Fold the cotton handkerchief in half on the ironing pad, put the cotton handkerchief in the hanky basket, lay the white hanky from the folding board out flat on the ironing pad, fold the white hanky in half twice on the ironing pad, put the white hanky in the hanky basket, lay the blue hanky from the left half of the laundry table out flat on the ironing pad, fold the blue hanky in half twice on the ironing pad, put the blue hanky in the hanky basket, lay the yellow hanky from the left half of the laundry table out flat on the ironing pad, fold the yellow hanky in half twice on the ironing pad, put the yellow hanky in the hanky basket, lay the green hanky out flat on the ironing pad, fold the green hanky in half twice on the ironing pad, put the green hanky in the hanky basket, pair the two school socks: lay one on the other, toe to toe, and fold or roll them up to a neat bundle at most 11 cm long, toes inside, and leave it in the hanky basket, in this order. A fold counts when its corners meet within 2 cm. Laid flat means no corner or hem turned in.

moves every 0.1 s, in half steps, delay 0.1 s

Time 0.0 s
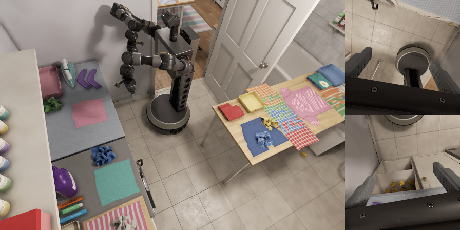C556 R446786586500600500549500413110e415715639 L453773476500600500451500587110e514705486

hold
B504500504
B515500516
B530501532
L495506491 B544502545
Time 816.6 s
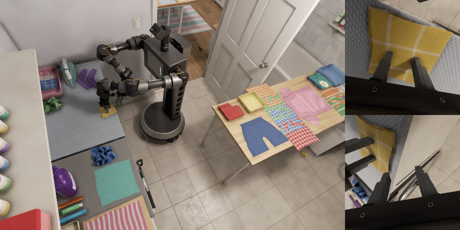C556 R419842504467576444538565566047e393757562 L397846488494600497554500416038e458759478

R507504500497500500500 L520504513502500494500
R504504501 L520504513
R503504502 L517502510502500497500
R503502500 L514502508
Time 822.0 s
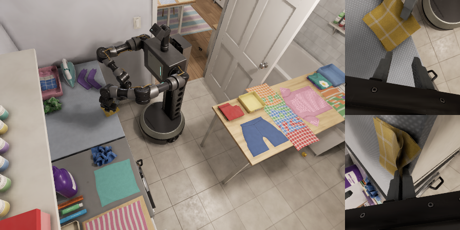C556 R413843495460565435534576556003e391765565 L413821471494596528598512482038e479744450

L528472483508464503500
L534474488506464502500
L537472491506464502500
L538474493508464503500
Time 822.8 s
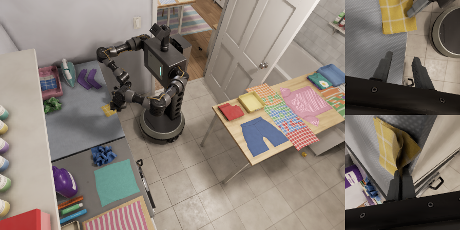C556 R413843495460565435534576556003e391765565 L428810466473592528591515538038e507747430

L543474500508466503500
L544476498506466502500e557494481
L542474497506464502500e558490483
L544474498506464502500
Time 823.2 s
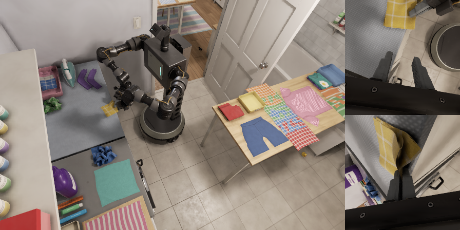C556 R413843495460565435534576556003e391765565 L436805466465591525580515558038e516747426

L544474498508464503500
L544474495508464503500e555480494
L544474495509464502500e558470496
L545474497507464500500
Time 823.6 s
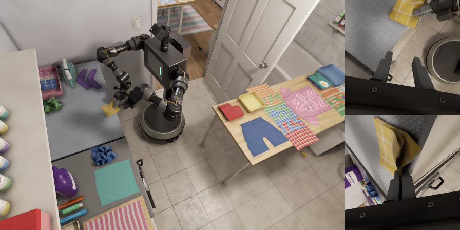C556 R413843495460565435534576556003e391765565 L445800465457589519562514577038e528745424

L544476498506466502500
L540478497506468502500
L537480498506470502500
L527484498504478501500
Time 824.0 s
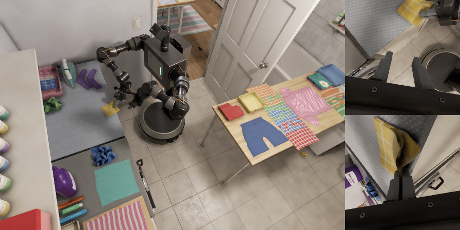C556 R413843495460565435534576556003e391765565 L455794464452587511538510592038e539740423

L518488499503486500500
hold
L503500500500498500500
L500500500
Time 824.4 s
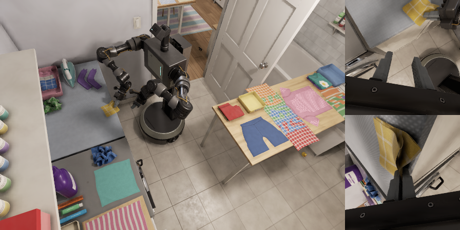C556 R413843495460565435534576556003e391765565 L459792464451587508530509595038e542739423

hold
hold
hold
R496486499508500496500e502474501
R492470497516500489500e498452506
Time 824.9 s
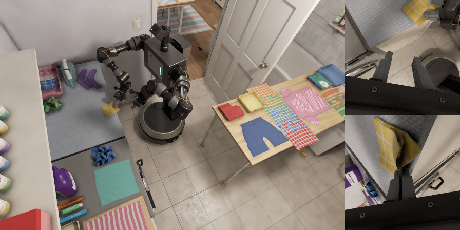C556 R413843495461566436534575556003e391763565 L459792464450587507529509595038e542739423

R486452495519504482500e494440515 L500500500
R482444494518508476500e491438526
R478444493510514473500
R479454494504518471500
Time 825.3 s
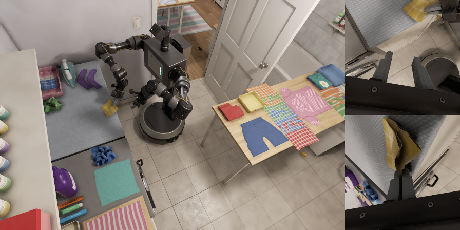C556 R410834494468578445546563563003e389752569 L459792464450587508530509595038e542739423

R476458495500522470500
R476458495497522470500
R478458493497522470500
R476456495499522472500
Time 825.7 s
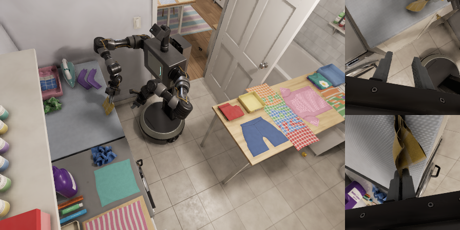C556 R406826493476583449565553555003e386749574 L458792464450587508530509595038e542739423

R470452500499520472500
R462448504498520473500
R454444511498518476500
R452444514498514479500
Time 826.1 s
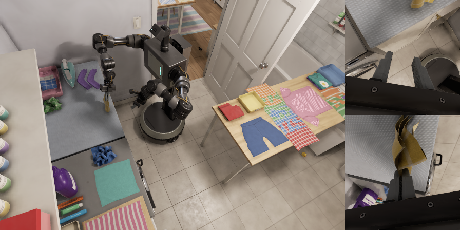C556 R398815493487586451583537542003e383745583 L458792464450587508530509595038e542739423

R454446515499512482500e491472538
R459454514501512486500e494476531
R470464510500510490500e497484520
R480478507500506493500
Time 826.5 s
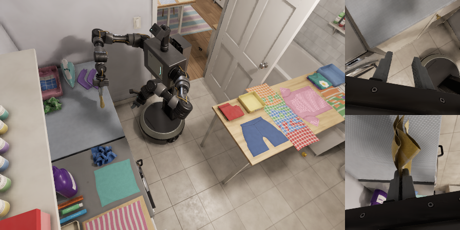C556 R390805496493587451590527535003e382741589 L458792464450587507530509595038e542739423

R488488503
hold
hold
hold
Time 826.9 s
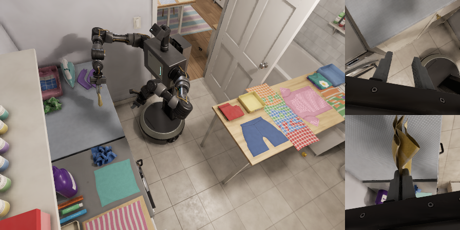C556 R387802497494587452591524533003e382740590 L458792464450587508530509595038e542739423

hold
hold
B503500502
B513500508
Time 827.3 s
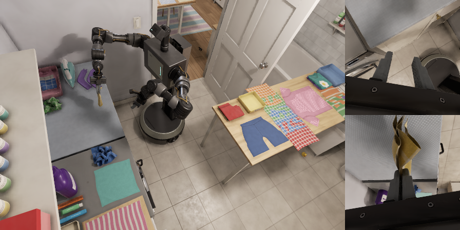C556 R387802497494587452591524533003e382740590 L458792464450587507530509595038e542739423

B526500516
B539501524
R495506491 B549501530
R498504493501500498500 L498504493 B557502534
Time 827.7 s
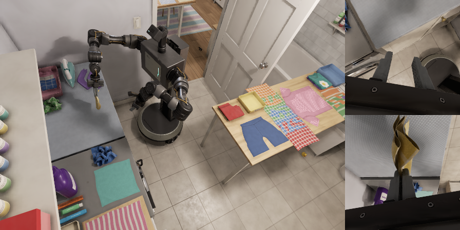C556 R383802485496587451590525537003e373740578 L456791456450586505525509596038e540739418

B560502536
B562502538
B559502535
B552502531
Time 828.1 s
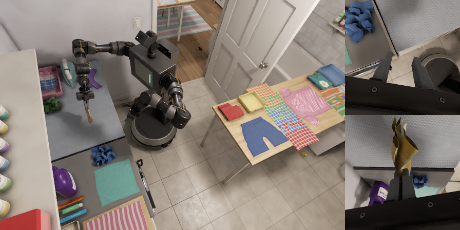C556 R374802454502587451585524546003e354740545 L449792432450587500515509599038e538739405

B544501526
B531501518
L501496507 B517500511
hold
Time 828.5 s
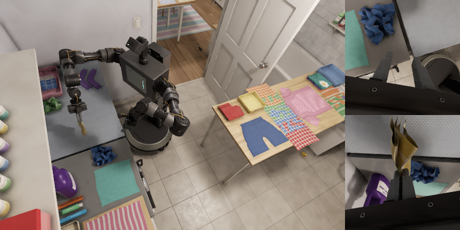C556 R369803430506588452581523553003e342740520 L446793414450587496507508599038e537739395

R502494509
hold
hold
hold
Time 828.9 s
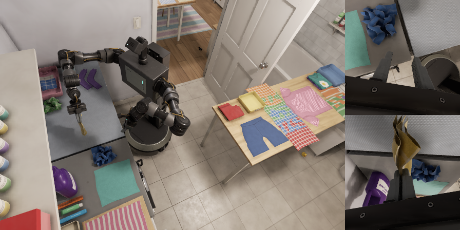C556 R369802429506587451581524553003e341740519 L446792414450586495506509599038e536739394

hold
hold
hold
hold
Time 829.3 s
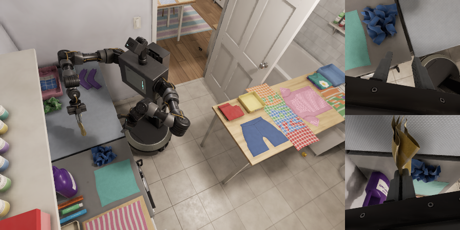C556 R369802429506587452581524554003e342740519 L446792414450587496506509599038e536739394

hold
hold
hold
hold
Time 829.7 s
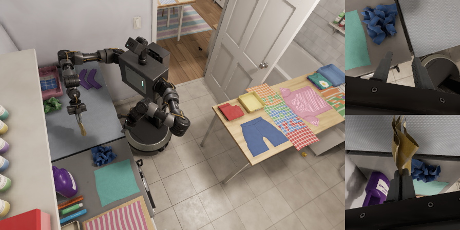C556 R369802429506587452581524554003e342740519 L446792414450587496506509599038e536739394

E491498
E467495
E433491
E401488
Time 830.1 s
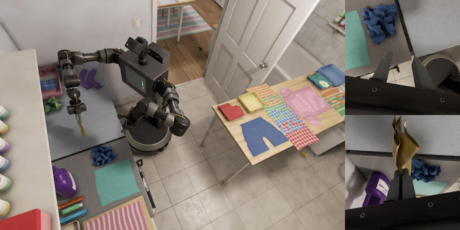C556 R369802429506587452581524554003e342740519 L446792414450587496506509599038e536739394

E379485
E372484
E382485
E408489
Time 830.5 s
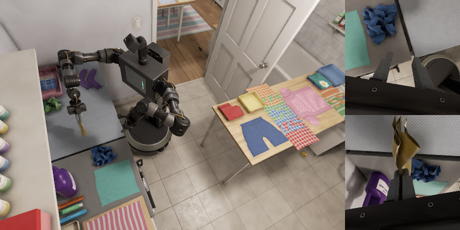C556 R369802429506587452581524554003e342740519 L446792414450587496506509599038e536739394

E443493
hold
hold
hold
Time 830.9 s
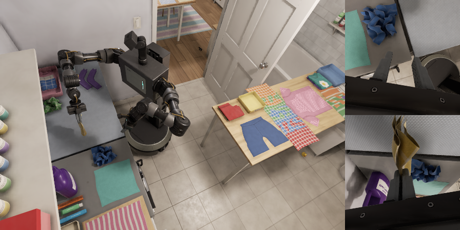C556 R369802429506587452581524554003e342740519 L446792414450587496506509599038e536739394

hold
hold
hold
R483498517500506500500
R464496536500512502500
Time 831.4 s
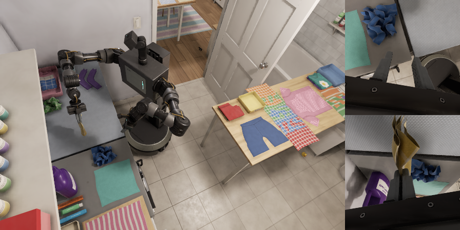C556 R369802429506587452581524553003e342740519 L446792414450587496506509599038e536739394

R445494555500518502500
R433494567502522502500
R426494573502524502500
R426494575502524502500e472492573
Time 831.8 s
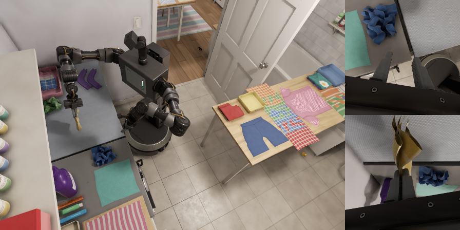C556 R355801443497587452588525540003e335740532 L446792414450587496506509599038e536739394

R428494575502524502500
R428494573502524504500
R428494573502524504500e483496569
R428494573502524502500e491480570
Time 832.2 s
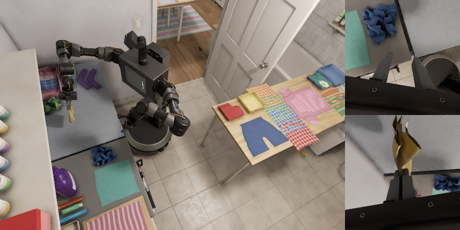C556 R343800456488588453593527527003e331739543 L446792414450587496506509599038e536739394

R428494573502526502500e493480572
R426494574502526504500e493490570
R428494575502524504500e497488570
R428494575502524502500e499490568
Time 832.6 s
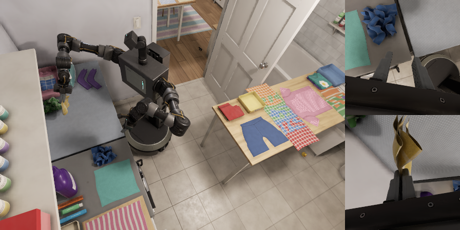C556 R328799471478588457595529510003e329737558 L446792414450587496506509599038e536739394

R428492575500524502500e501496564
R426494575502526504500e503492562
R428494575502526504500e505492556
R430494575502526504500
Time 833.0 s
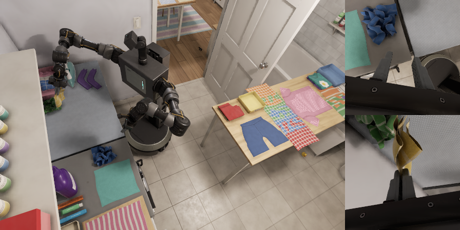C556 R313797487470587462595530494003e329735572 L446792414450587496506509599038e536739394

R432494575500524504500
R430496577502526504500e507500554
R430498579502526502500e510498549
R432498581502528502500e508506546
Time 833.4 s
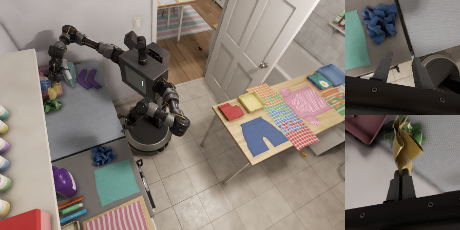C556 R299797503462587469592532477003e330736583 L446792414450587496506509599038e536739394

R436502581502528504500e504518544
R436504581502528504500e504518540
R438506583502528504500e504520538
R440506583502528504500e504522536
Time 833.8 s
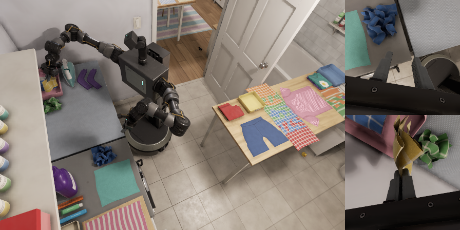C556 R285797520455586477585534460003e332739592 L446792414450587496506509599038e536739394

R440506585502528504500e504520532
R440506585502528504500e505518528
R440506583502528504500e505516524
R440506583502528504500e505516522
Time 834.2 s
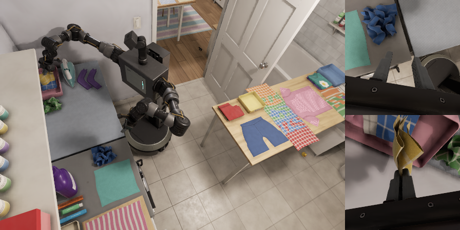C556 R271799540449585489573536443003e333744600 L446792414450587496506509599038e536739394

R440506585502528504500e503514518
R440508583500530504500e505512518
R442512583500528504500e501514512
R442516581502526504500e500520508
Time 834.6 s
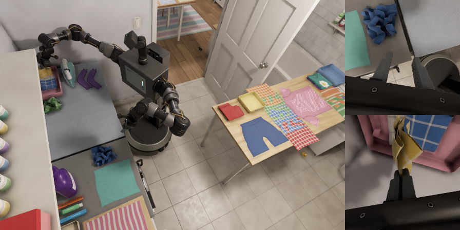C556 R261800555446584498561538431003e334746603 L446792414450587496506509599038e536739394

R444524579502526504500e498518504
R446534577502526504500
R450536572502522504500
R455532564502520504500
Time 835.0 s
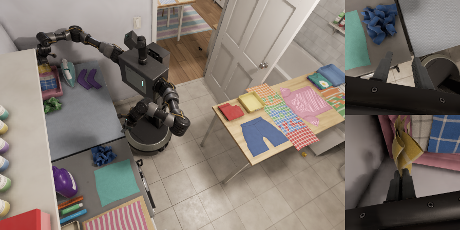C556 R250806571445583509547540421003e333749604 L446792414450587496506509599038e536739394

R466524546500514504500
R479516529500510502500
R489508515
hold
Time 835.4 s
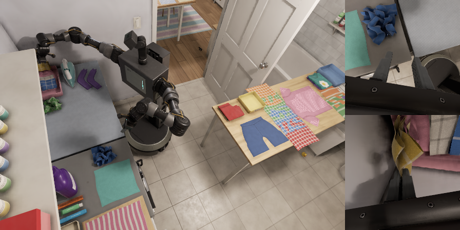C556 R243811581445582515539540417003e332752603 L446792414450587496506509599038e536739394

hold
hold
hold
hold
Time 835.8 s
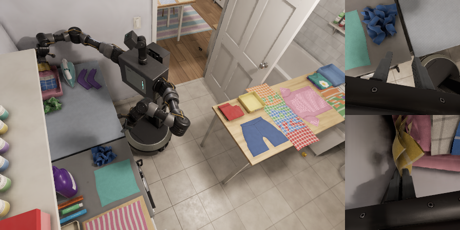C556 R243811581445582515539541417003e332752603 L446792414450587496506509599038e536739394

hold
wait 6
R500506498
R500514498
R500524498
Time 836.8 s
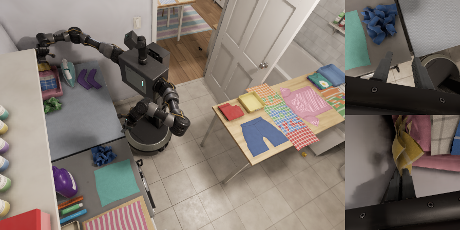C556 R243812581445582515539541417003e332752602 L446792414450587496506509599038e536739394

R500528496
R504528492502500500500
R507524486502498500500e494516496
R511520481504496498500
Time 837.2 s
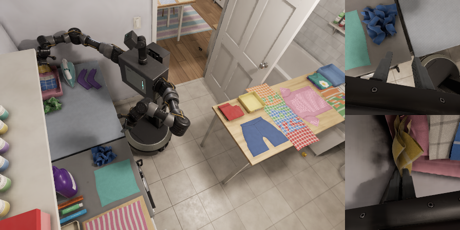C556 R243816580445582515539541417003e332754602 L446792414450587496506509599038e536739394

R511516479506496496500
R511510475506496496500
R513510475506496496500
R513512473506496494500
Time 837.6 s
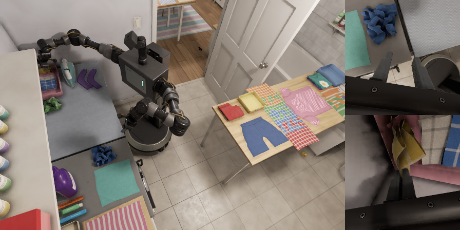C556 R245820575446583517542543420003e331755600 L446792414450587495506509599038e536739394

R513514475508496494500
R511514477508494494500
R511514477508494494500
R513516477508494494500
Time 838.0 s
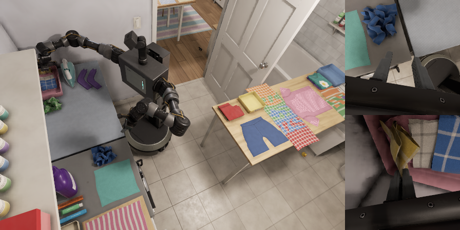C556 R248823569449584520547546424003e329755593 L446792414450587496506509599038e536739394

R511516477510496494500
R511516477510496494500
R511516477508494494500
R511516481508494496500
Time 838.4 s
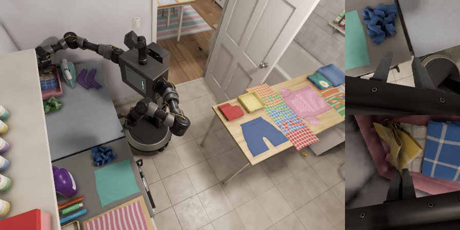C556 R250826565451584523551549429003e327755588 L446792414450587495506509599038e536739394

R509514484506496496500
R507510488506496496500
R504508490
hold
